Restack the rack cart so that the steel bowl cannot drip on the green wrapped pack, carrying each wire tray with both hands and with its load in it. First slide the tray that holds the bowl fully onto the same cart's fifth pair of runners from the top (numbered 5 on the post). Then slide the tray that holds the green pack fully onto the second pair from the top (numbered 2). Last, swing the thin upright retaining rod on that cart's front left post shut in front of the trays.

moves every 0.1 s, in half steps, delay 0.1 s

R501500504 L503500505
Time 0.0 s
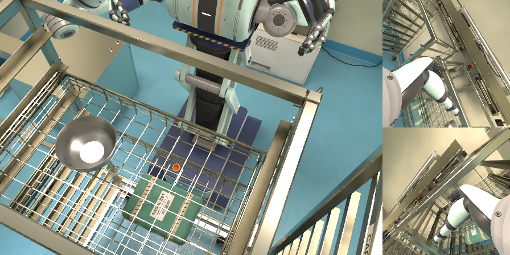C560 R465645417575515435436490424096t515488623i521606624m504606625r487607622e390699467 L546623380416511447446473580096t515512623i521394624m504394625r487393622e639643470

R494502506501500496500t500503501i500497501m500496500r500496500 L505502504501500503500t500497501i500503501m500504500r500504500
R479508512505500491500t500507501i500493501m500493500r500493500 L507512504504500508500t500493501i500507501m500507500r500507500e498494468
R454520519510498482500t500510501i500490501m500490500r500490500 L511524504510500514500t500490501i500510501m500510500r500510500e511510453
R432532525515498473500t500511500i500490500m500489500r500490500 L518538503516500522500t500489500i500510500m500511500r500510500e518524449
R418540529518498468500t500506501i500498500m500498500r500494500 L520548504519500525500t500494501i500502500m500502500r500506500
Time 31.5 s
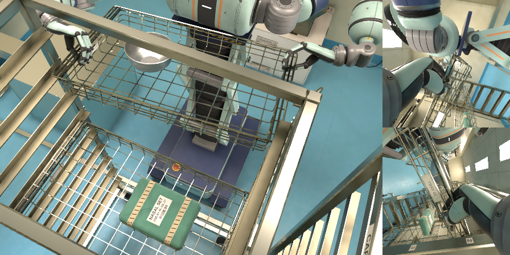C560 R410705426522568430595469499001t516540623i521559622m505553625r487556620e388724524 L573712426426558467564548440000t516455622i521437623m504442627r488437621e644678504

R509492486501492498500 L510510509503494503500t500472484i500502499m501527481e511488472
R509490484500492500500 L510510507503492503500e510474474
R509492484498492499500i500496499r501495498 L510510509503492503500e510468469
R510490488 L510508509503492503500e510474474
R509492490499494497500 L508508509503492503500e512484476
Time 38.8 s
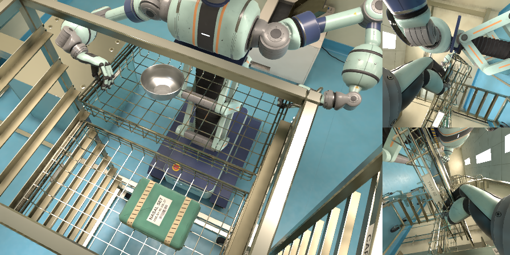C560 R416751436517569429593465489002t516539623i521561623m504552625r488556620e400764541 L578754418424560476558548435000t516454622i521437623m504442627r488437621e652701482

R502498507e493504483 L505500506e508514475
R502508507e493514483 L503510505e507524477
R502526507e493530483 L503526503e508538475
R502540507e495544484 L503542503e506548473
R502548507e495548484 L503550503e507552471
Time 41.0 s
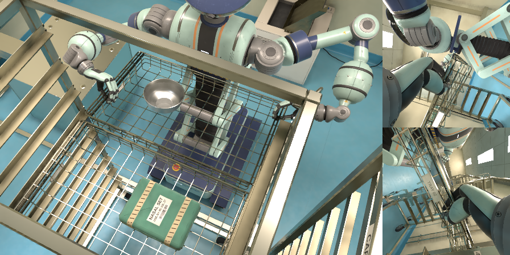C560 R415773436517569429593465489002t516539623i521561623m504552625r489556620e399786540 L578776419424561476559548435000t516454622i521437623m504442627r488437621e651723483

R497494501495494496500 L501500517
R497496501 L501500517501494503500
R497496501495494496500 L501498517
R499494502497494497500 L501498517501496503500
R499494502497494497500 L503498518499494502500
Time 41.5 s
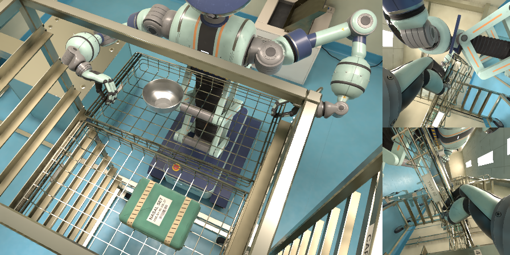C560 R414773434520568429594465493002t516539623i521561623m504552625r489556620e398786538 L578776423425560474561548437000t516454622i521437623m504442627r488437621e650722487

R502496501 L505498518
R504496499495496496500 L505498516502496501500
R509494497495496496500 L510498509502496501500
R514494496 L514496502
R516496495 L518496497
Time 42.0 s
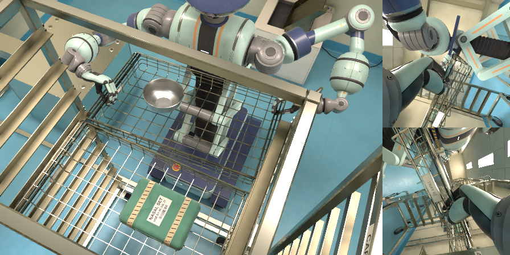C560 R415773433521568430594466495002t516539623i521561623m504552625r489556620e397785537 L579777425426560471563548438000t516454622i521437623m504442627r488437621e648720492

R516496497 L518498497
R515494498t503537479r500494497 L517498499e510512476
R513494498e495502477 L513498498e511512478
R509494499495496496500e495504477 L511496499
R506496502e495504477
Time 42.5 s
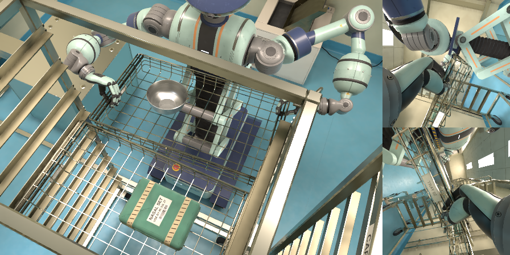C560 R419773431521568430594466495002t516539623i521561623m504552625r488556620e396784536 L582777424426560471563548438000t516454622i521437623m504442627r488437621e648721492

Re497504482
Re498504480 L503498503
Re498506480
Re498506480
Re497504482
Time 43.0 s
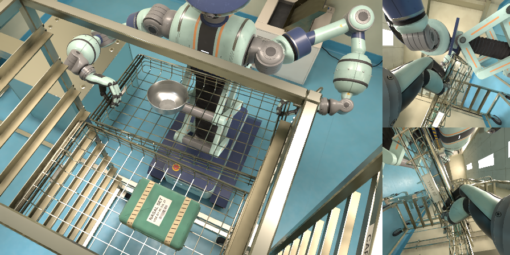C560 R419774431522568430594466496002t516539623i521561623m504552625r488556620e396784535 L583777424426560471563548438000t516454622i521437623m504442627r488437621e648721492

Re497504482
R501496504497498495500e496506480
R501506504e496514480 L501508503e509516478
R501522504e495530482 L501524503e509532478
R501540504e497546482 L503540503e509546478
R501546504e497552482 L503546503e509552478
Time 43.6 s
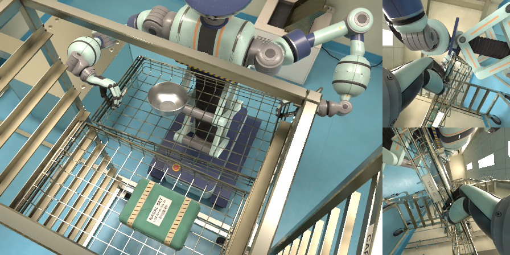C560 R419778431522568430594466495002t516539623i521561623m504552625r488556620e396787535 L583781424426560471563548438000t516454622i521437623m504442627r488437621e648724492

R502542507e497550482 L503546503e509552478
R502534507e495548482 L503538503e508548482
R502518507e494534479 L503520503e505534483
Re495518482 Le508518482
Re498506485
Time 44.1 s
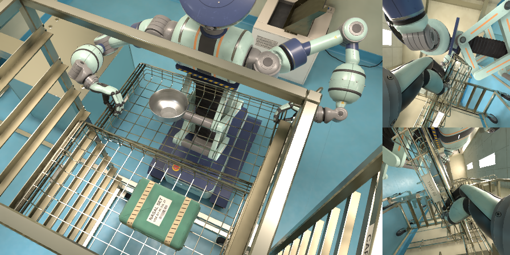C560 R419788431522568430594465496002t516539623i521561623m504552625r488556620e396798535 L583791424426560471563548438000t516454622i521437623m504442627r488437621e648735492

Re499502483
Re499506483 Lt502472484m501526482r501509496
hold
L501498504
R498494508 L498498506
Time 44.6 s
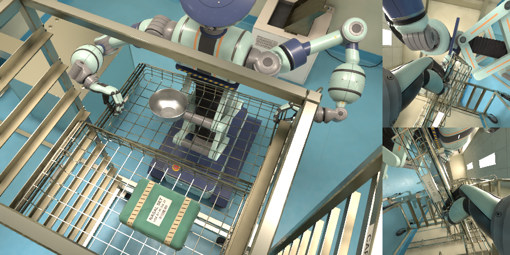C560 R419787431522568430594465496002t516539623i521561623m504552625r488556620e396798535 L583790424426560471563548438000t516454622i521437623m504442627r488437621e648735492

R495494511 L496496507
R489494513 L490496505
R485494514497500497500 L486496506
R483494514 L483496507
R485494514 L486496506501500503500
